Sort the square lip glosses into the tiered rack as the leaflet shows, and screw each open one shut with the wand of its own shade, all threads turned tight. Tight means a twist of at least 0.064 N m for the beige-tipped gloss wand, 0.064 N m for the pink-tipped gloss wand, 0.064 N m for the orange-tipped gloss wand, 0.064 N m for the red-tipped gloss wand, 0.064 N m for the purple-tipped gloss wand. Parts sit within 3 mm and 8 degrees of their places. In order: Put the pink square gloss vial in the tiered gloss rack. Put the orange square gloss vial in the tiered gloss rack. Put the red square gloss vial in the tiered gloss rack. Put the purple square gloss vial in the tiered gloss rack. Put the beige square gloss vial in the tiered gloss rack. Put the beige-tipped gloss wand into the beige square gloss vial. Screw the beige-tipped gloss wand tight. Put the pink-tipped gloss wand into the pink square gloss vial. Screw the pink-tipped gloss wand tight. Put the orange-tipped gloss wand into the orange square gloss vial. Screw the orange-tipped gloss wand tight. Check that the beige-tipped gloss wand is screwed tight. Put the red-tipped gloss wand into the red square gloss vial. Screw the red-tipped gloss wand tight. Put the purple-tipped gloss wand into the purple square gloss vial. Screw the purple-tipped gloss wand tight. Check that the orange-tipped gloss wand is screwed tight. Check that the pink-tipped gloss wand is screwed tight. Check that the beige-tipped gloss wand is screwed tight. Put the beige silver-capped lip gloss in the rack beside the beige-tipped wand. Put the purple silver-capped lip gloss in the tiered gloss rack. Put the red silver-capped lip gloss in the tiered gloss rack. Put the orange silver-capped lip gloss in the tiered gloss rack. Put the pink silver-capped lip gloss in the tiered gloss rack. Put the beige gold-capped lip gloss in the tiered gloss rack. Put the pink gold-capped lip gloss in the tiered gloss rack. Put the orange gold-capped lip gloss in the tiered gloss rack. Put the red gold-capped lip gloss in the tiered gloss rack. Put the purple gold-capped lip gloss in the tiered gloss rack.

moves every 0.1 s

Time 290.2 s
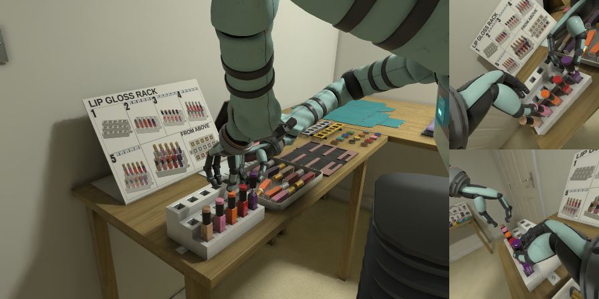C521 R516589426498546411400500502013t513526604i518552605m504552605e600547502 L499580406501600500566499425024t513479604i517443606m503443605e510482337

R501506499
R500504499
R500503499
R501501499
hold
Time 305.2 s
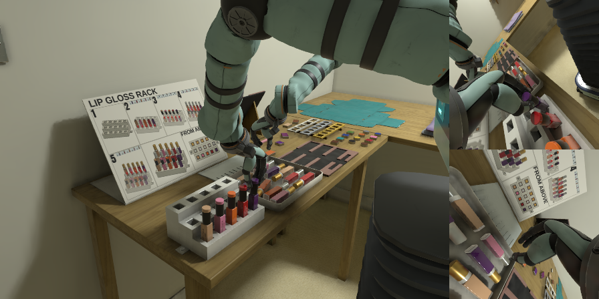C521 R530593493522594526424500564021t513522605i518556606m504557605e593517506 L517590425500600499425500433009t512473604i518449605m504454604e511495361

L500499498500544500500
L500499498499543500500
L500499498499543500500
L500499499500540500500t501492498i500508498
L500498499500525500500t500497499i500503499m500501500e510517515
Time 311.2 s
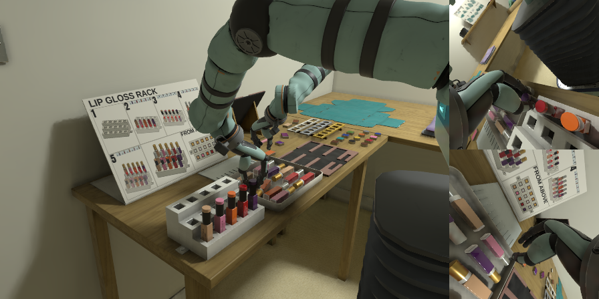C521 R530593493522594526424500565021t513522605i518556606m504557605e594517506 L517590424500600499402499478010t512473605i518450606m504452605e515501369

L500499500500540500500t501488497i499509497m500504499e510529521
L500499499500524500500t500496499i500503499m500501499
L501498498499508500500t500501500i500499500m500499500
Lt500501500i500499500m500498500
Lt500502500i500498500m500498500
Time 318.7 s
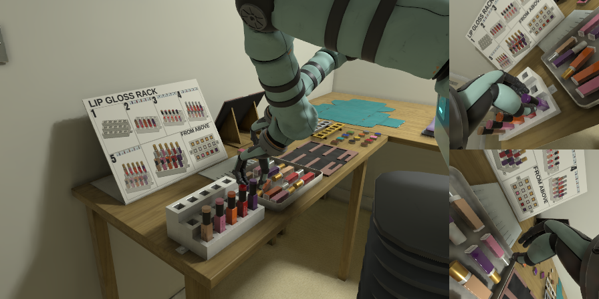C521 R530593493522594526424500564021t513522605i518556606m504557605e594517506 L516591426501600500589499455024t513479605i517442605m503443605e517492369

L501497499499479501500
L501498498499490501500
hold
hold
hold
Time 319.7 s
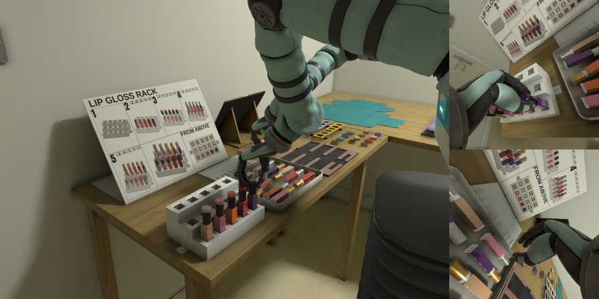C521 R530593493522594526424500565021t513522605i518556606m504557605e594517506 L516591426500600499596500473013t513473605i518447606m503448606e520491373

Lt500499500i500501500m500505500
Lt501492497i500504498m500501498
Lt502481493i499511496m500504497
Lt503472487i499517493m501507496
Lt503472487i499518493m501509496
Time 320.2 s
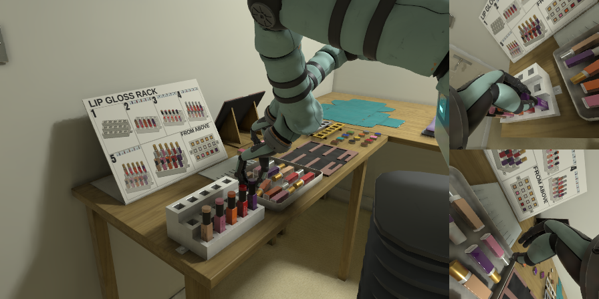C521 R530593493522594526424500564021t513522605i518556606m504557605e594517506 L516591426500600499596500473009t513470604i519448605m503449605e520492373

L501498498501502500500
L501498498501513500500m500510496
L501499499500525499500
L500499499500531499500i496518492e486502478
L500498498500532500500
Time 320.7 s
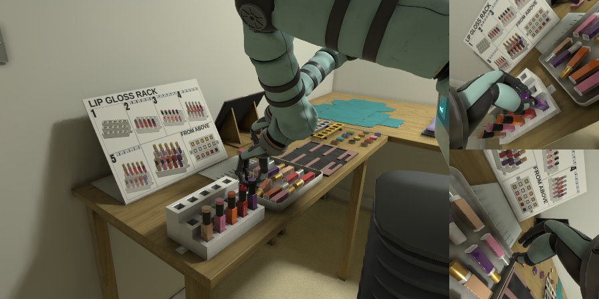C521 R530593493522594526424500564021t513522605i518556606m504557605e594517506 L516591426500600499579499439008t515470604i517449605m502449605e515492366

L501498498500532500500
L501499498501530499500
L501499498501518499500t499475488
hold
L501498499500501500500t495482492i504514495m502506497
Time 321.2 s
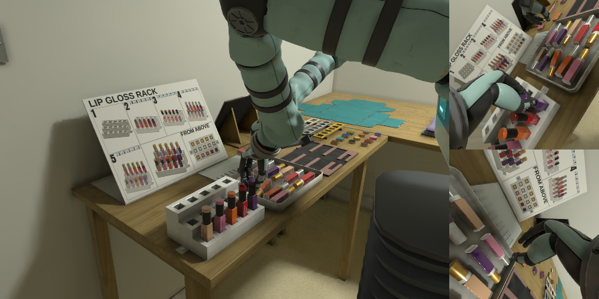C521 R530593493522594526424500565021t513522605i518556606m504557605e594517506 L517591426501600499554499416007t517469604i513449605m502450605e511493358

Lt494483493i504513495
hold
Lt493480491i500514494m501507496
Lt494476489i499515494m501509496
Lt494475488i498515494m501510495
Lt494476488i498514494m501511495
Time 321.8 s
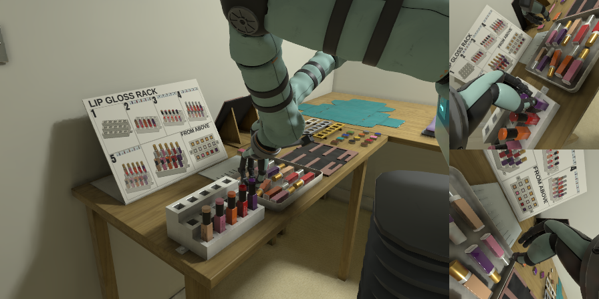C521 R530593493522594526424500565021t513522605i518556606m504557605e594517506 L517591426500600499554499416006t517469604i519451604m503449605e511493358

hold
hold
Lt497482492i498510496m501509496
Lt497493498i499504499m501504499
Lt500501500i500499500m500499500
Lt500501500i500499500
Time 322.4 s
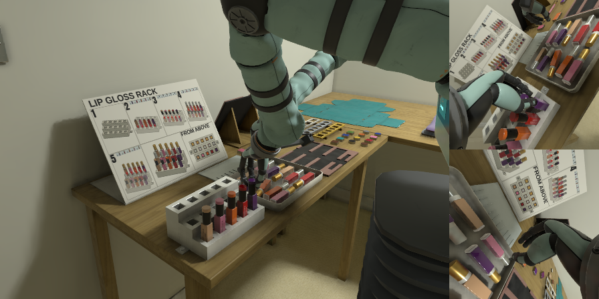C521 R530593493522594526424500565021t513522605i518556606m504557605e594517506 L517591426500600499554499416009t517470604i519451605m502447606e511493358

Lt499501500i500498500m500498500
Lt499502500i500498500m500498500
Lt499506500i500495500m500495500
Lt497509500i499493500m501494499
Lt497507500m501497499
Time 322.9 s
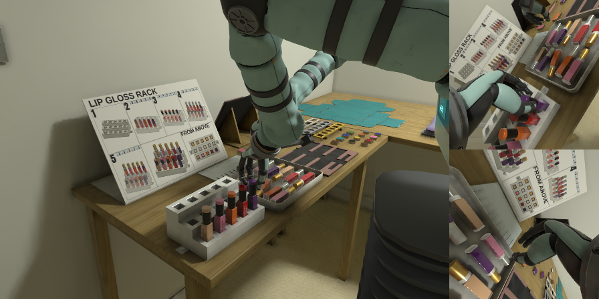C521 R530593493522594526424500564021t513522605i518556606m504557605e594517506 L517591426500600499553499416022t515477604i519444605m503441605e511492358

Lm501500500
Lt498501500
hold
hold
Li499500501
L500498499
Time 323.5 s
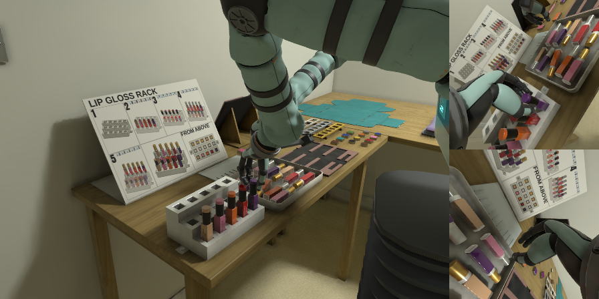C521 R530593493522594526424500565021t513522605i518556606m504557605e594517506 L517591426501600499553499416025t513479604i518442605m503442605e511492358

L500496499500499500500
L501492499500497500500
L501487499500496500500e505489503
L499486497500493500500
L497489493500490500500
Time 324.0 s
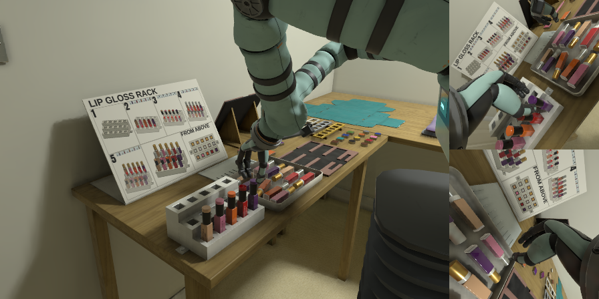C521 R530593493522594526424500565021t513522605i518556606m504557605e594517505 L516586425501600499561499421024t513479604i517442606m503442605e512488358

L493493489500487500500
L489495487501484501500
L488498486500483501500e501497500
L489499485500483500500
L489498485500483500500
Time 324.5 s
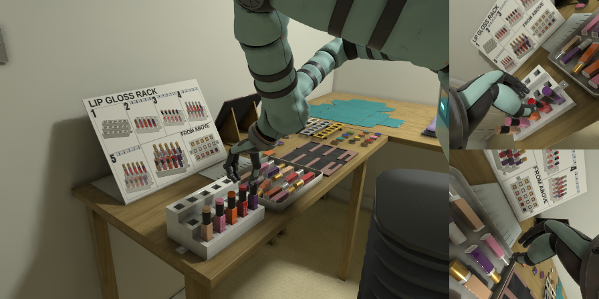C521 R530593493522594526424500565021t513522605i518556606m504557605e594517505 L510585418501600500582499443024t513479604i517442606m503442605e513486356

L489499485500482500500
L488499485500482501500
L488498486500483501500e498503497
L490500488500485500500e496508495
Re499501500 L494505492500490500500
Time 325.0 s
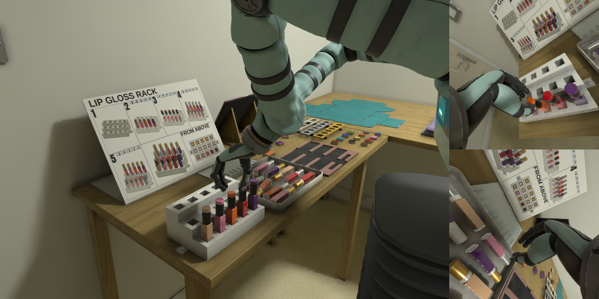C521 R531594493522594526424500564021t513522605i518556606m504557605e594518506 L504586411501600501596499472024t513479604i517442606m503442605e512487355

L497508496499494500500
L501508498
L503511498500498500500
L501506499
L500503499
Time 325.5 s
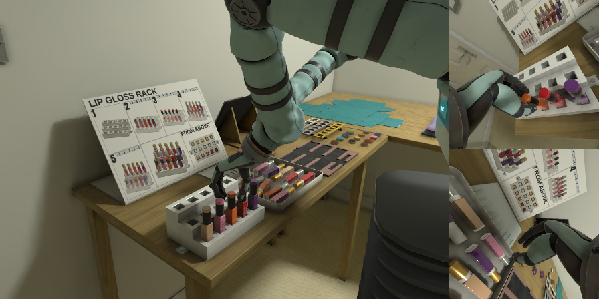C521 R530593493522594526424500564021t513522605i518556606m504557605e594517506 L503590411501600500597499476024t513479604i517442606m503442605e511491357

hold
hold
Lt500495500i500507500m500505500
hold
Li500507499m500505500
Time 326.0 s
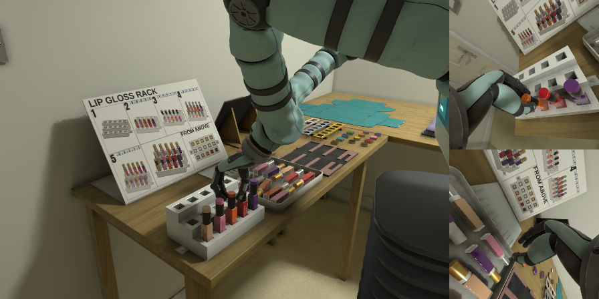C521 R530593493522594526424500565021t513522605i518556606m504557605e594517506 L503590411501600500597499476016t513476604i517448606m503446605e511491357

Lt500496500i500507499m500505500
Lt500501500i500502500m500505500
Lm500505500
L501499498500506500500m500506500e493509489
L501499498500518500500t501493498i500505498m500501499e486515473
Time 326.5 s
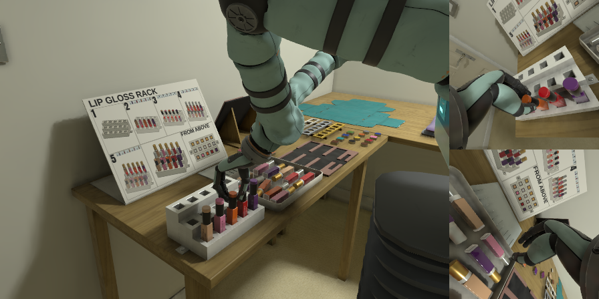C521 R531593493522594526424500565021t513522605i518556606m504557605e594517506 L503591411501600500595499469014t513477605i518450606m503453606e510492355

L500499498500528500500t501482495i500512496m500503498
L500498498501531500500t502473490i499517493m500505496
L502499498501532500500t502473489i499519492m501507496e495501476
L502499499501532500500i498520491m501508496
L501499499500526500500
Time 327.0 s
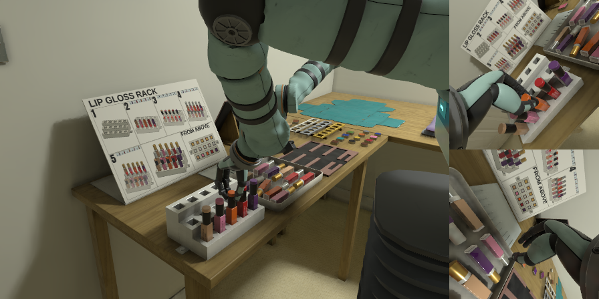C521 R530593493522594526424500565021t513522605i518556606m504557605e594517506 L503590411500600500562500422009t517473604i516450606m503453605e506494341

L501500498500513500500t498475490
Lt496476490
L501499499500501499500
hold
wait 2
Lt494477490
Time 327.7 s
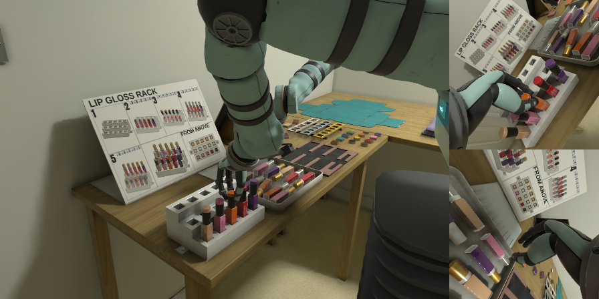C521 R530593493522594526424500565021t513522605i518556606m504557605e594517506 L503590410500600500557500418007t517472604i521451606m503453605e505494339

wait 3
Lt496486495i497512496m501505498
Lt499498499i499502499m500501499
Lt500501500i500499500m500499500
Lt500501500i500499500m500498500
Lt499502500i500499500m500497500
Lt499502500i500498500m500497500
Lt498507500i500492499m500491500
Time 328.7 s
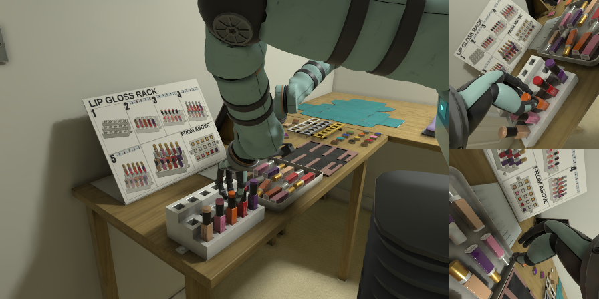C521 R530593493522594526424500565021t513522605i518556606m504557605e594517506 L504590410500600500557499418014t518475604i521448606m503449605e505494339

Lt497506500i498493499
Lt496503500
Li498499500
Li498500500
hold
hold
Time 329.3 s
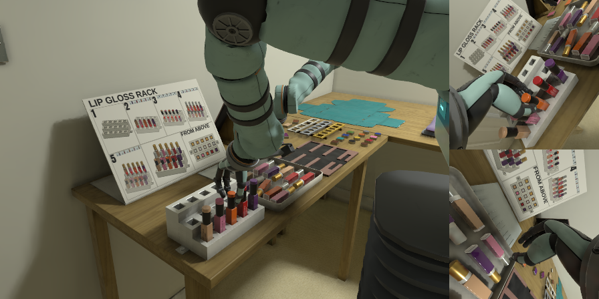C521 R530593493522594526424500565021t513522605i518556606m504557605e594517506 L503590410500600500556499417025t513480604i518442605m503442605e505494339

L501496499500499500500
L501493499500498500500
L501489500500497500500
L501486499500495500500
L500488497500492500500
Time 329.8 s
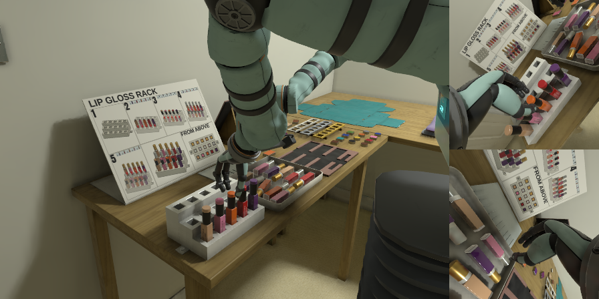C521 R530593493522594526424500565021t513522605i518556606m504557605e594517506 L503586410500600500562499421025t513480604i518442605m503442605e506491339

L498491496500489500500
L495494495500485500500e502496505
L494496493500484500500
L495498493500483501500
L495499493500483501500
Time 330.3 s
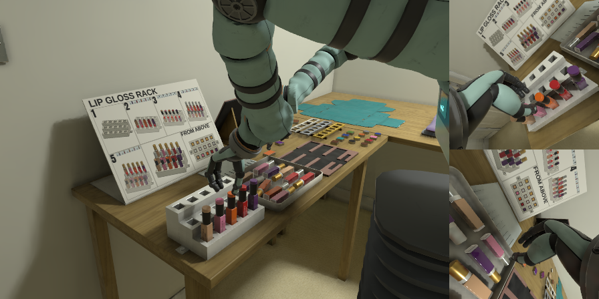C521 R530593493522594526424500565021t513522605i518556606m504557605e594517505 L500584407500600500582500443025t513480604i518442605m503442605e507489340

L494498493500483500500e502498508
L494498492500483500500
L495499492500483500500
L496500493500484500500
L497503496500489501500
